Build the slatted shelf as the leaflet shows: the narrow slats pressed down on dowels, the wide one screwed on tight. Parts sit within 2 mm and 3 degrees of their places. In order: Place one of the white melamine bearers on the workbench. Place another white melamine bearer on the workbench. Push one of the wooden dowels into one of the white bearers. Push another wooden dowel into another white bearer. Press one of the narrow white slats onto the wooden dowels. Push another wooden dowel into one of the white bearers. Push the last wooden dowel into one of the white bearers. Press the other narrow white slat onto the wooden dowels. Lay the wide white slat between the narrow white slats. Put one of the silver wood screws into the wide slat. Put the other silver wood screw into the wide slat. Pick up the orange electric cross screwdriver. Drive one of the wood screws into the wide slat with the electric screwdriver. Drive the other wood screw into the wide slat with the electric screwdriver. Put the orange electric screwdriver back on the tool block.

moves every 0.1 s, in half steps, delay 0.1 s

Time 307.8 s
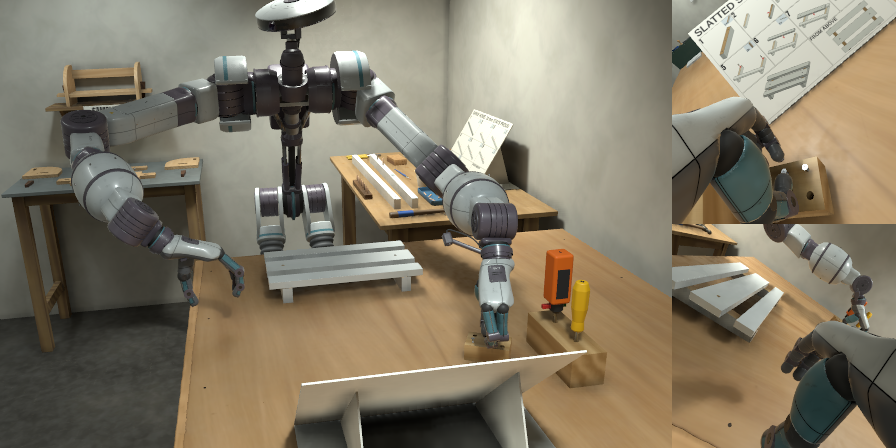C518 R423652596519598503597480515080t522507653i530608655m506608655e331571676 L573662547500600500504500600008t524462633i526422635m509446593e570606686

hold
hold
hold
L498502499
L499504497
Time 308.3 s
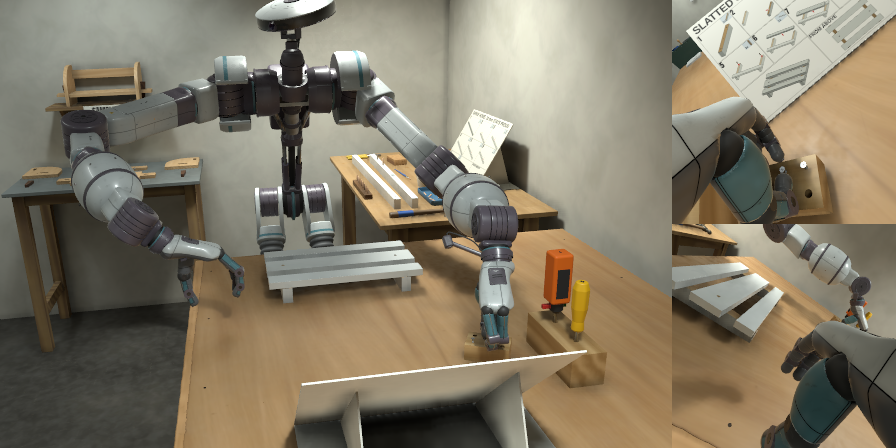C518 R423652596519598503597480515080t522507653i530608655m506608655e331571676 L573664547500600500504500600008t524462633i526422635m509446593e570606686

L499504497
hold
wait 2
Lt499497500i500503500
Lt500495500i501504501
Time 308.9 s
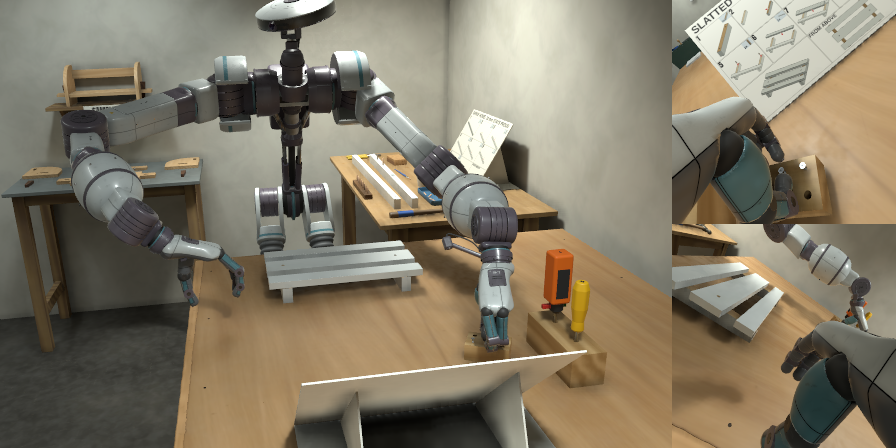C518 R423652596519598503597480515080t522507653i530608655m506608655e331571676 L573664546500600500504500600008t524462633i526422635m509446593e569606685

Li501505500
Lt500496500i500505500
Li500505500
Lt500497500i501505500
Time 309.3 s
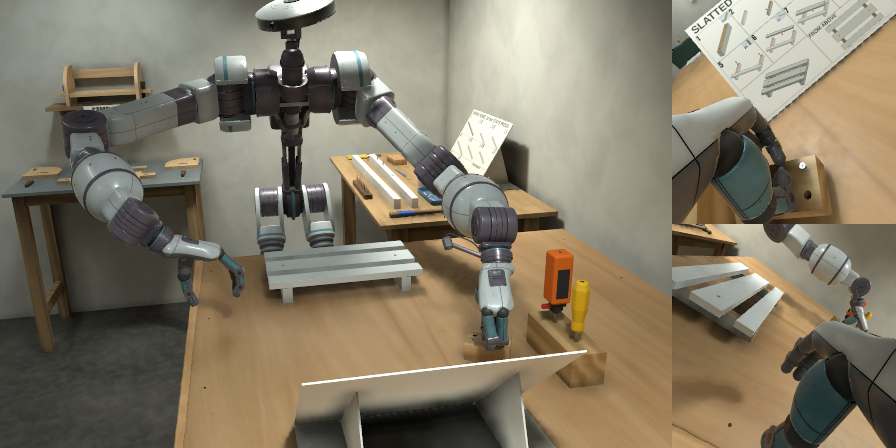C518 R423652596519598503597480515080t522507653i530608655m506608655e331571676 L573664546500600500504500600000t524457634i527428635m509446593e569606685

Lt500501500i501505500
Li500505500
Lt500499499i500501499m500500499
Lt501495498i500501498m500501496
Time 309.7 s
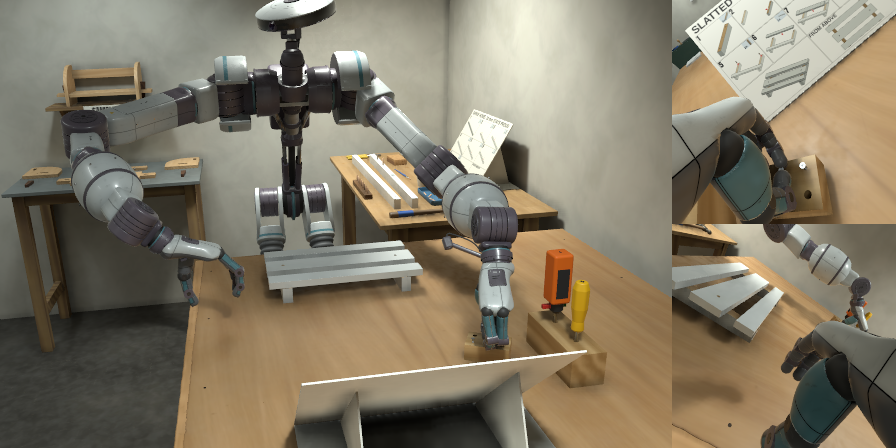C518 R423652596519598503597480515080t522507653i530608655m506608655e331571676 L573664546500600500504500600000t524458634i527433636m509446593e569606685

hold
Lt501495498i501503499m500500496
Lm500500496
Lm500500496
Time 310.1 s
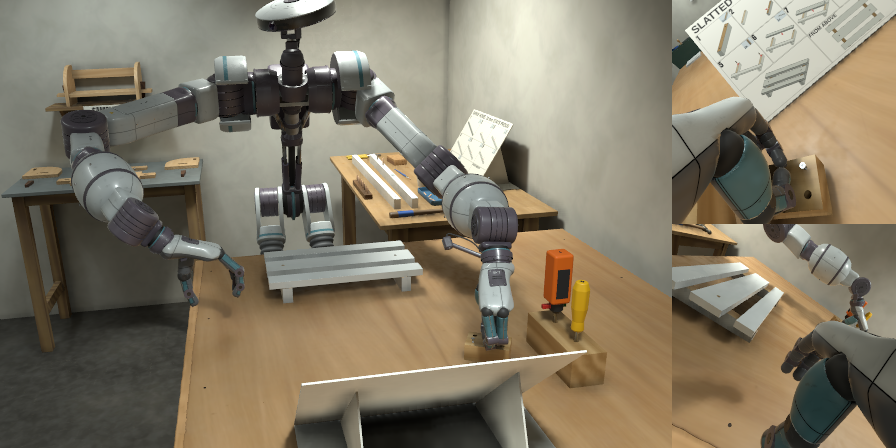C518 R423652596519598503597480515080t522507653i530608655m506608655e331571676 L573664547500600500504500600000t524455633i528432635m509446588e569606685

Lm500500496
L500500500i500504498m500500496
L500498500m500500496
L500494500
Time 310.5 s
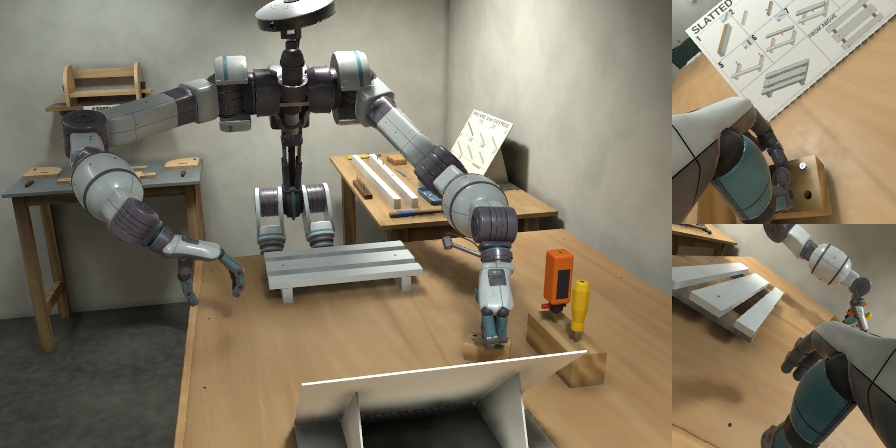C518 R423652596519598503597480515080t522507653i530608655m506608655e331571676 L573664547500600500504500600000t525455632i528433635m509446583e569606685

L500492500t500497500i500502499m500499497
L502488501
L502484501e514498503
L500484500t500497499i501503498m500499500
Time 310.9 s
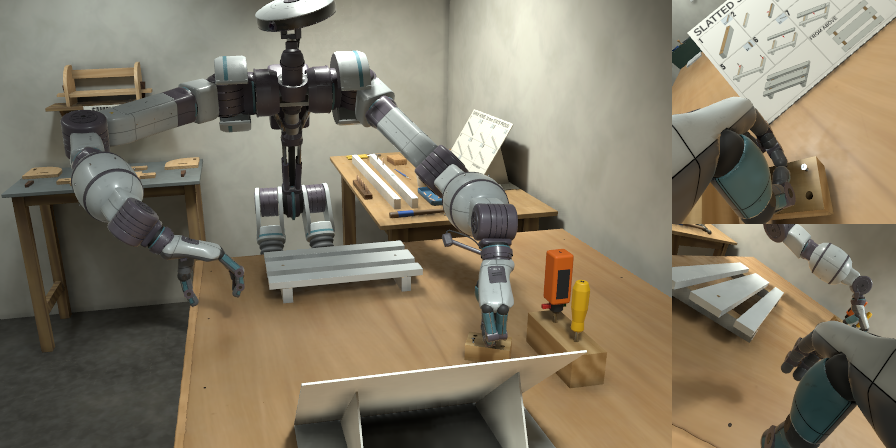C518 R423652596519598503597480515080t522507653i530608655m506608655e331571676 L573662547500600500504500600000t525453633i528433635m509445580e570606686

Lm500499499
hold
hold
hold
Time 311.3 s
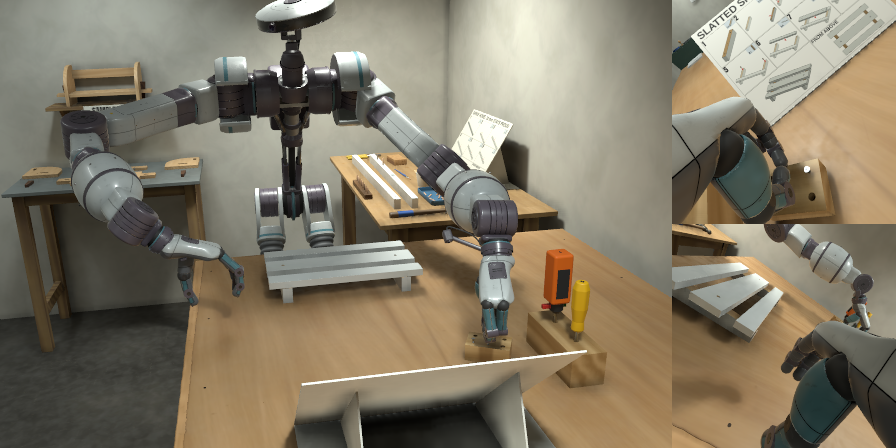C518 R423652596519598503597480515080t522507653i530608655m506608655e331572676 L573660547500600500504500600000t525453633i528433635m509444579e571605686

L500492500
L500486500
L500482500
L500486500
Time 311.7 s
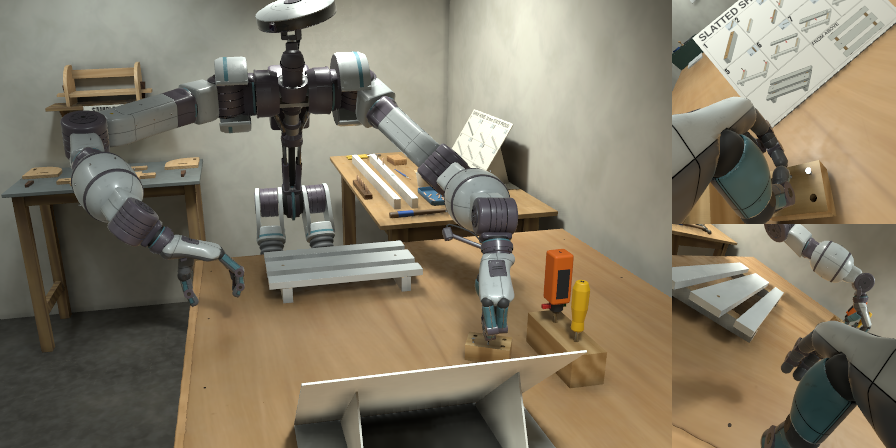C518 R423652596519598503597480515080t522507653i530608655m506608655e331572676 L573659547500600500504500600000t525453633i528433635m509444579e572605686

L500490500
hold
hold
hold
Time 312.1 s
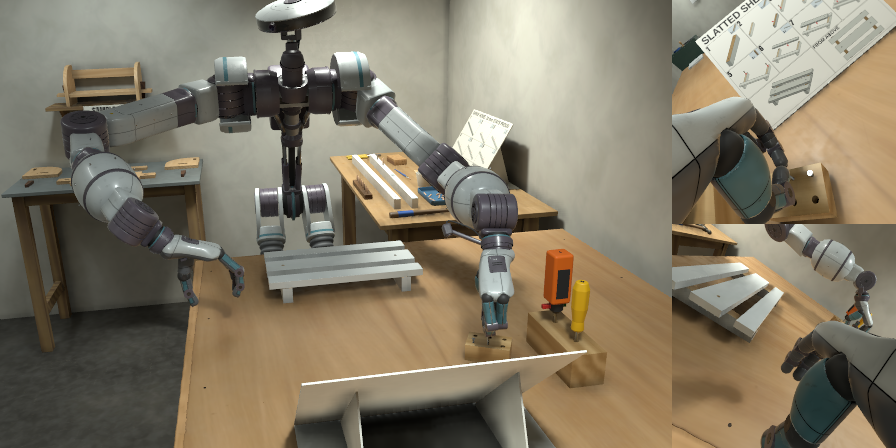C518 R423652596519598503597480515080t522507653i530608655m506608655e331572676 L573657547500600500504500600000t525453633i528433635m509444579e572605686

hold
L500494500
L500488500
L500482500
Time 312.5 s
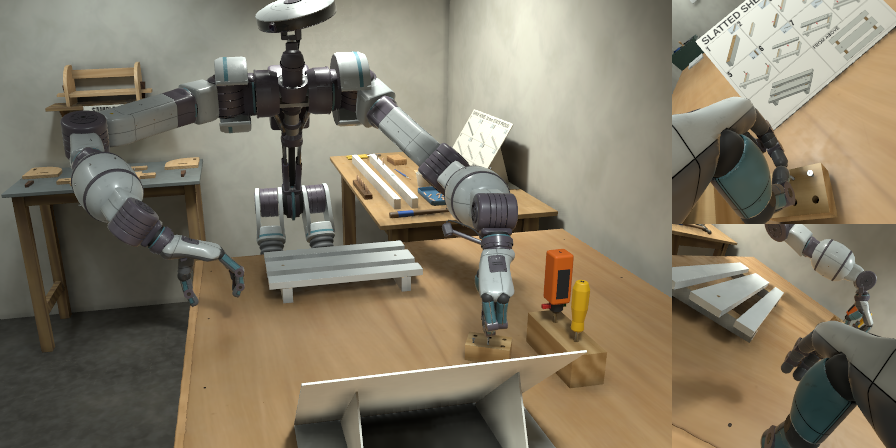C518 R423652596519598503597480515080t522507653i530608655m506608655e331572676 L573656547500600500504500600000t525453633i528433635m509444579e572605686

L502482501
L502478501
L503474499
L501466498t500498499i500503499m500501502
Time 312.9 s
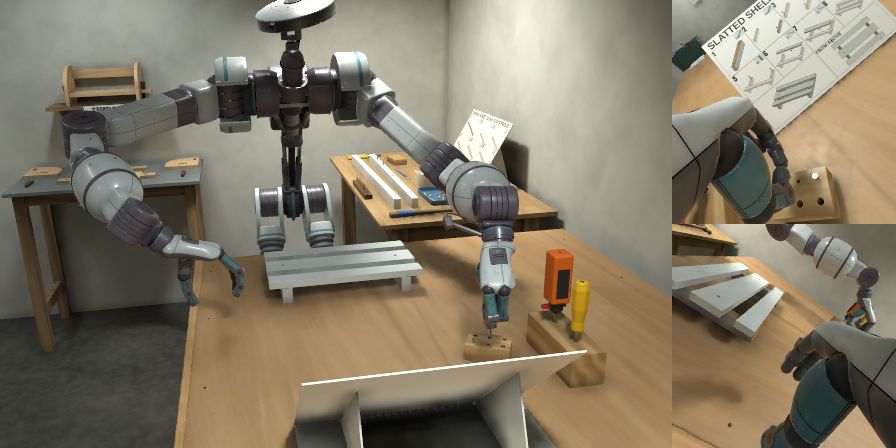C518 R423652596519598503597480515080t522507653i530608655m506608655e331572676 L573652547500600500504500600000t525453633i528434635m509444579e573603686

L500460500
L497452510500502500500
L491448522500506500500
L486460544500514500500
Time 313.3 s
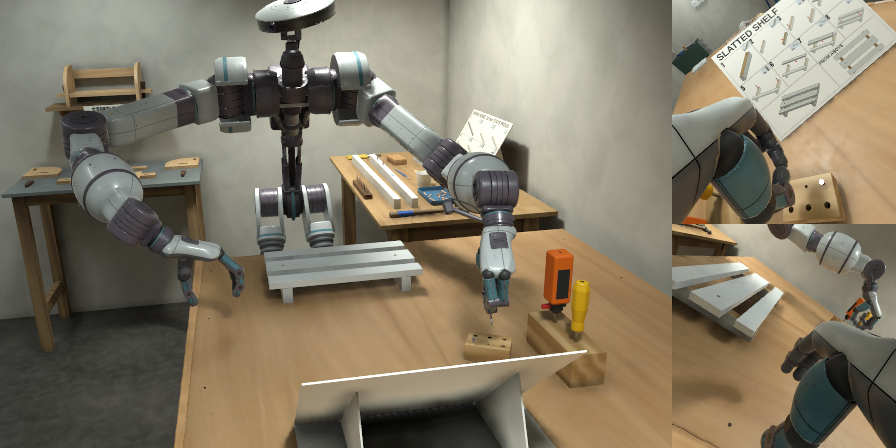C518 R423652596519598503597480515080t522507653i530608655m506608655e331572676 L573643548500600500505500600000t524453633i528434635m509445581e575601686

L481476562500520500500
L477492578502524501500m500500501
L475496586502526501500e555530563
L471502589504526502500
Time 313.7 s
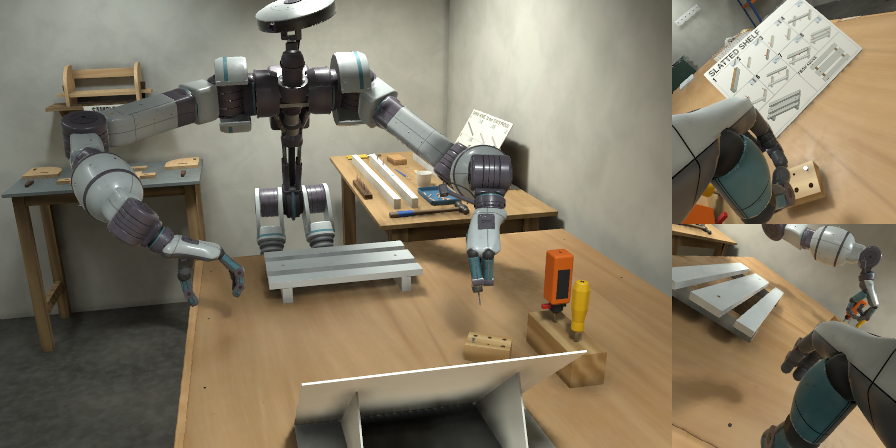C518 R423652596519598503597480515080t522507653i530608655m506608655e331572676 L569638561501600499519501598000t524453633i528434635m509445581e584606695

L469504588504528502500
L469504588503528504500
L471504589503528504500
L470504591504528502500
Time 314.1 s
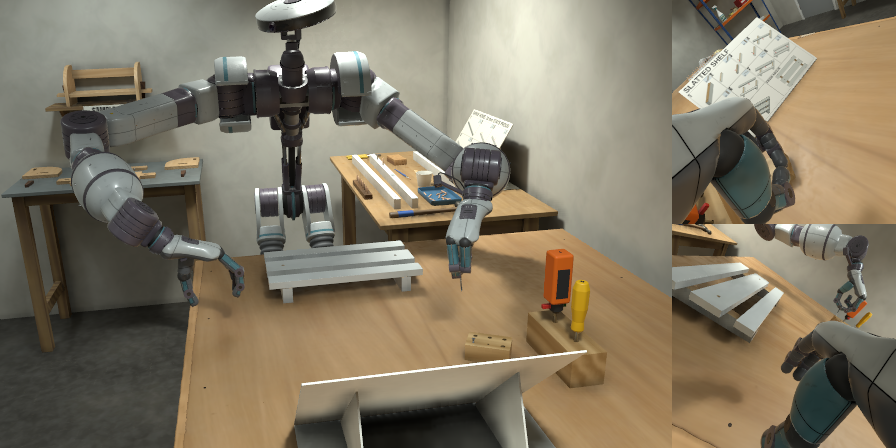C518 R423652596519598503597480515080t522507653i530608655m506608655e331572676 L563638580501600499538501593000t524453633i528434635m509445581e595612709

L470506591504528502500e540510557
Re501494498 L470504591504528502500
L471502589504528502500
L469496588503528504500
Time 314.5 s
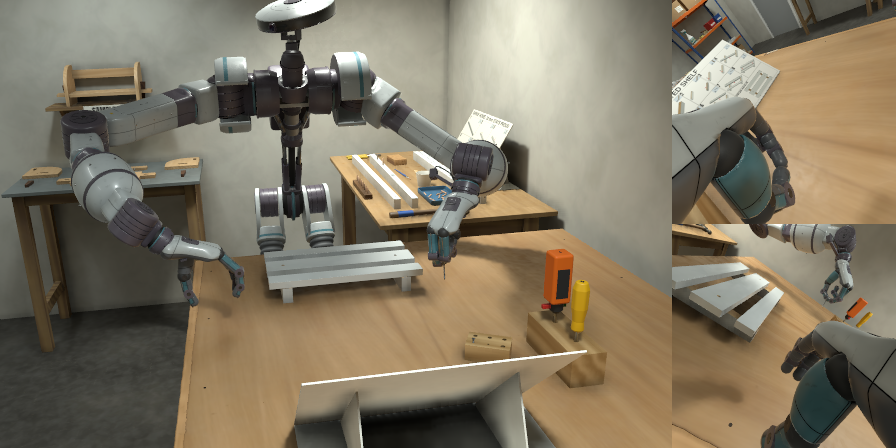C518 R423652596519598503597480515080t522507653i530608655m506608655e331572676 L557639598501600499555500583000t524453633i528434635m509445581e603615721

L468498587503528504500
L468498587502528501500
L470500586502528501500
L470498586504528502500
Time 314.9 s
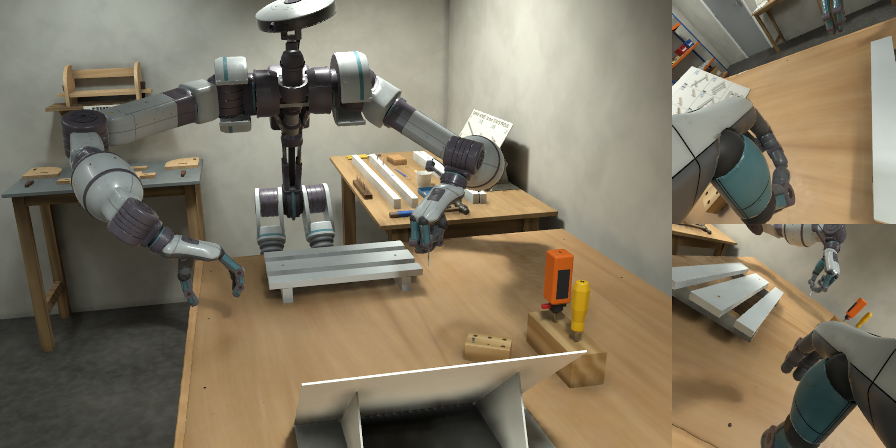C518 R423652596519598503597480515080t522507653i530608655m506608655e331571676 L550638616501600499570500571000t524453633i528434635m509445581e609616732

L470496586504528502500
L471496589504528502500
L473496590504528502500
L475496586502528501500
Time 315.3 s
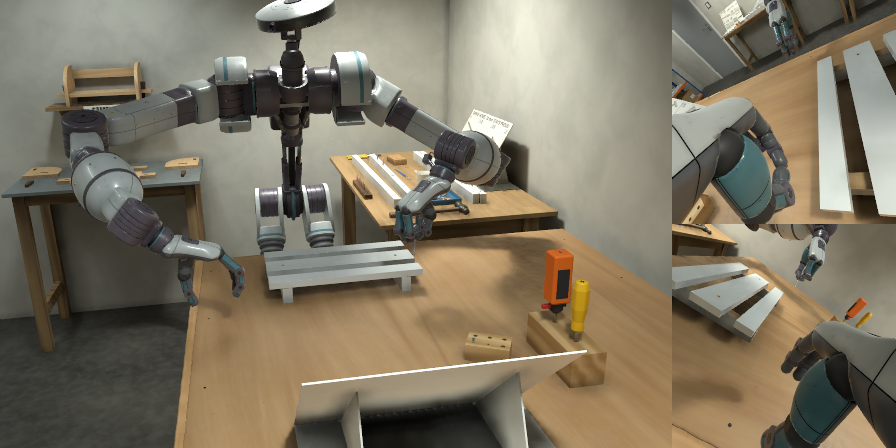C518 R423652596519598503597480515080t522507653i530608655m506608655e331571676 L544637635501600499583500556000t524453633i528434635m509445581e614615742

L476498584502528501500
L477498581504526502500
L478500576504524502500
L480504568504520502500
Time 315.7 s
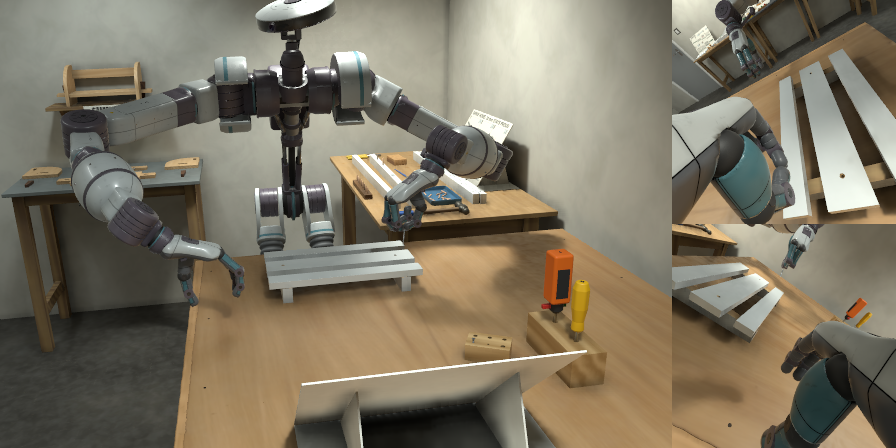C518 R423652596519598503597480515080t522507653i530608655m506608655e331571676 L539637652501600499592500539000t524453633i528434635m509445581e618613751

L482512560502518501500
L486524544502514501500
L491534525502508501500
L497536510504504502500
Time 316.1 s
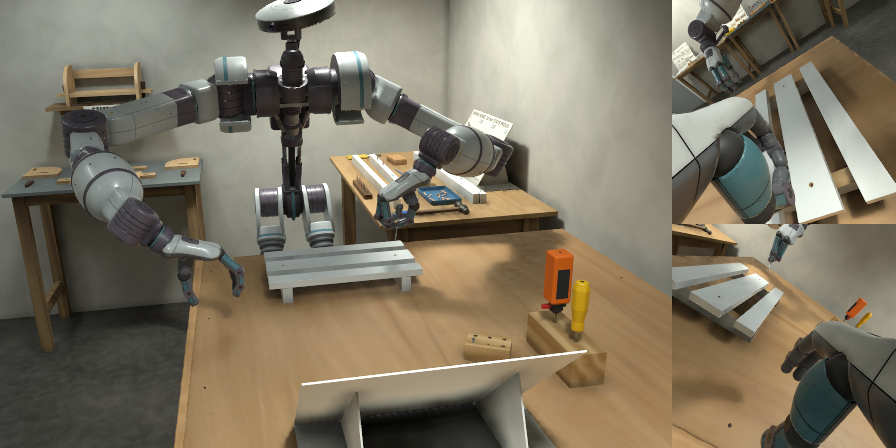C518 R423652596519598503597480515080t522507653i530608655m506608655e331571676 L536640663501600499596500529000t524453633i528434635m509445581e621611758

L499532502
L499526502
L497518501
hold
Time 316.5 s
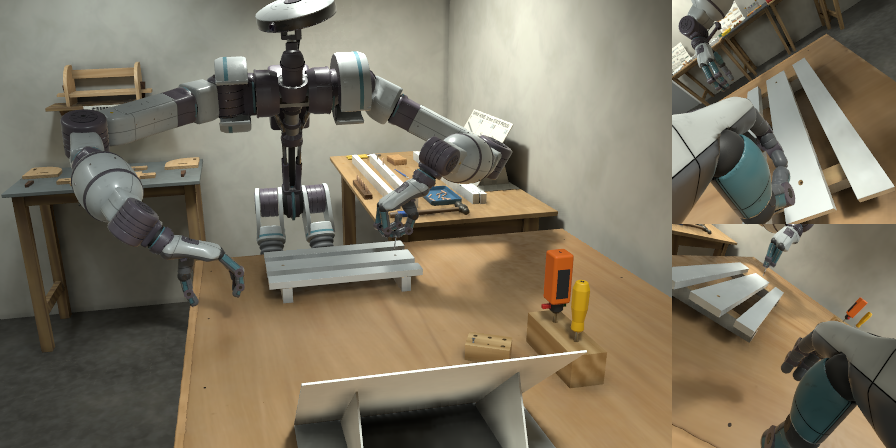C518 R423652596519598503597480515080t522507653i530608655m506608655e331571676 L536646664500600501596500527000t524453633i528434635m509445581e620613760

L500502500
L500500500
R500500500
hold
L500502500501500498500
L500502500505500496500
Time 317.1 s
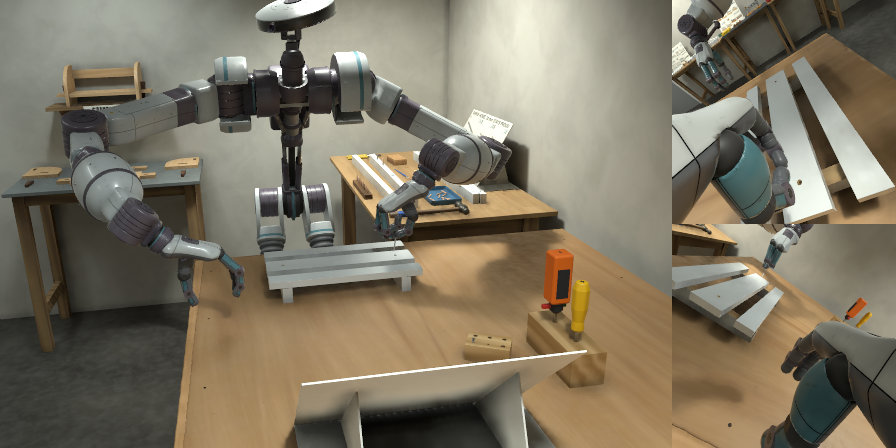C518 R423652596519598503597480515080t522507653i530608655m506608655e331571676 L535647664500600501596500528000t524453633i528434635m509445581e620614760

L500504500508500493500
L498504499509500491500
L498506499512500490500
L498504499512500490500
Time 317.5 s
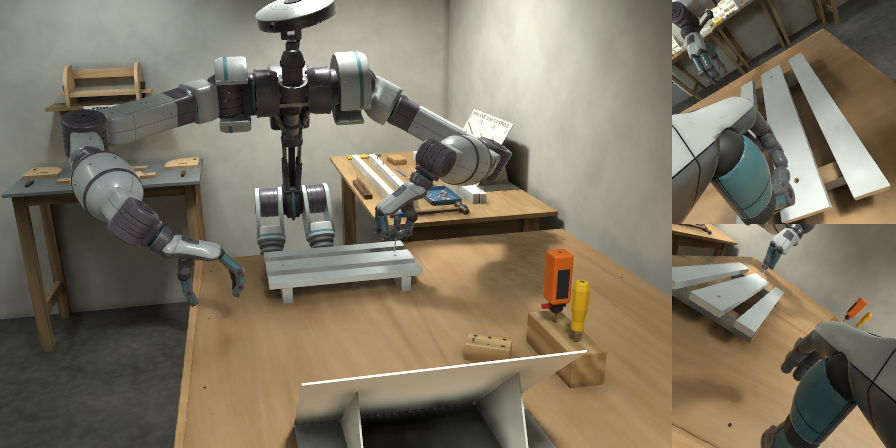C518 R423652596519598503597480515080t522507653i530608655m506608655e331571676 L536648664505600506596493527000t524453633i528434635m509445581e619614756

L498506499512500490500
L497504501509500491500
L497504501509500491500
L498502499508500493500
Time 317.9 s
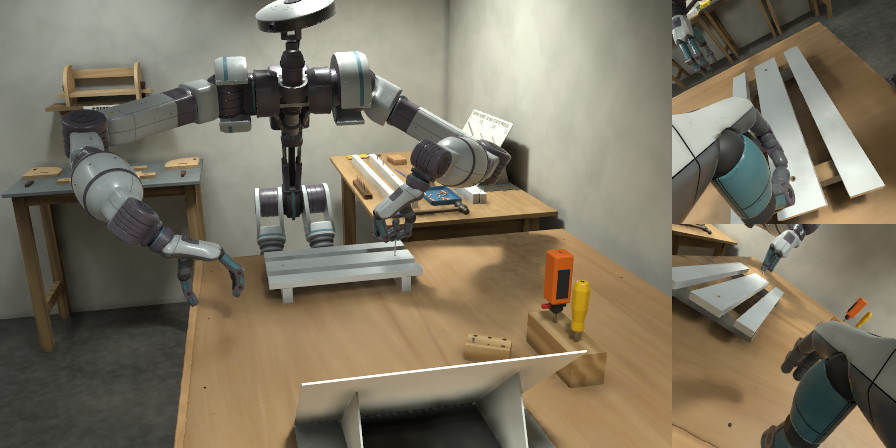C518 R423652596519598503597480515080t522507653i530608655m506608655e331571676 L535649664511598514595485527000t524453633i528434635m509445581e617615751

L498502499507500495500
L500502500505500496500
hold
L500500500
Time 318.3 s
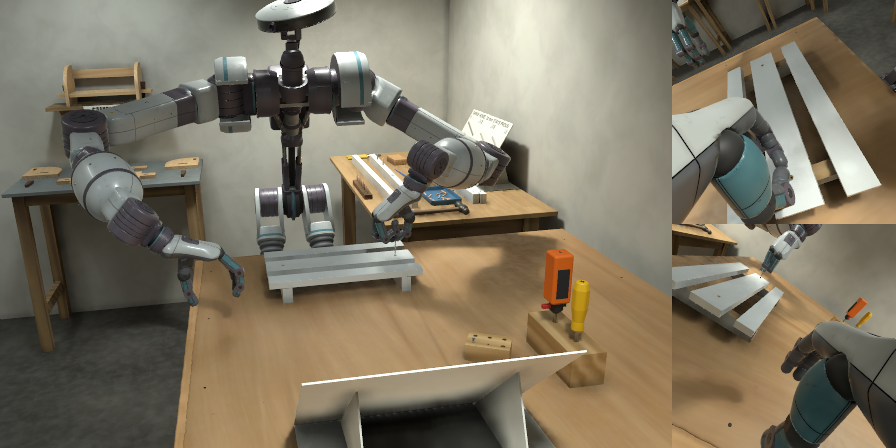C518 R423652596519598503597480515080t522507653i530608655m506608655e331571676 L536649664515597518595480526000t524453633i528434635m509445581e615616747

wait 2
L500502500
L500506500
L500508500
L500506500
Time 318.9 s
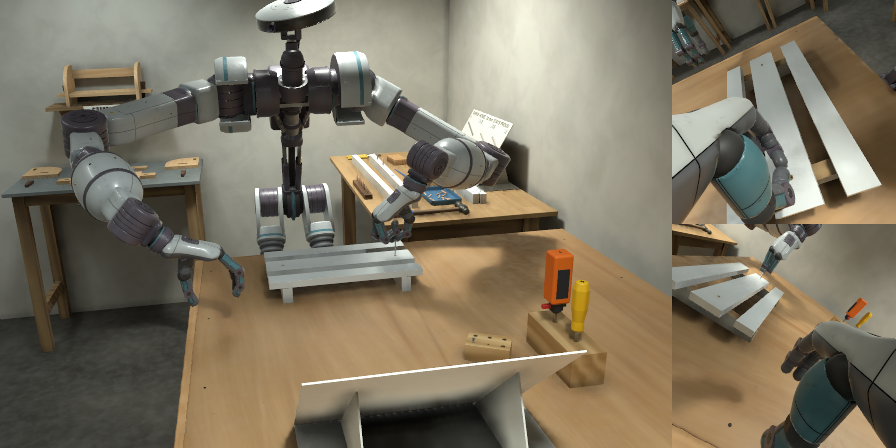C518 R423652596519598503597480515080t522507653i530608655m506608655e331571676 L535650664515597518595480526000t524453633i528434635m509445581e615616747

L502506501
L501508503
L499510502
L500508500
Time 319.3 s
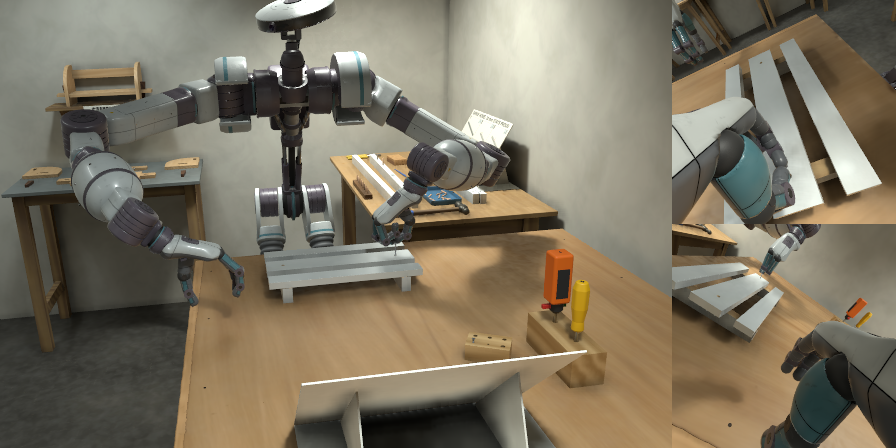C518 R423652596519598503597480515080t522507653i530608655m506608655e331571676 L536651665515597518595480526000t524453633i528434635m509445581e615616748

L501508498
L498508499
L498506499
hold
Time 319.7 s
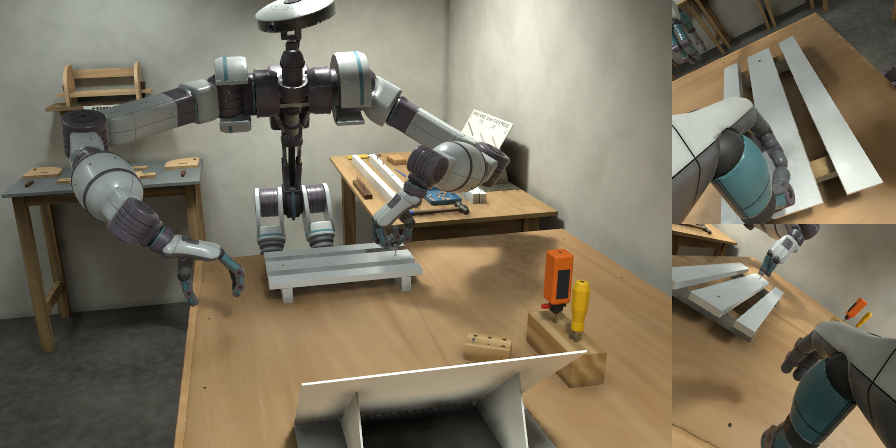C518 R423652596519598503597480515080t522507653i530608655m506608655e331571676 L535653664515597518595480526000t524453633i528434635m509445581e615617748

hold
hold
L500504500
L499506502
